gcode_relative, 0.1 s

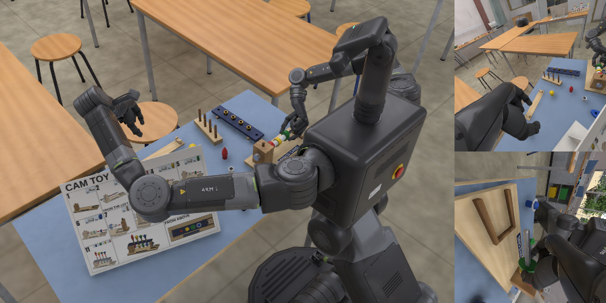R 373 -181 811, 7 82 -56, -98 -4 -18, 15, tips 15 25 124, 15 67 125, 6 44 66, -10 42 59, -21 41 54. L 537 329 1051, -22 -26 -94, -77 64 0, 23, tips 15 -21 124, 15 -73 125, 6 -43 74, -10 -40 66, -22 -39 60. Base. Camera -320 740 1878, 52 -46 -72, -67 -74 0

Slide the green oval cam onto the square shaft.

T1 G91 G1 X0.0 Y0.0 Z0.0 A0.0 B0.0 C0.0 S15.1
T1 M100 (thumb) 0.0 -2.0 0.0
T1 M100 (index) -0.1 2.0 0.0
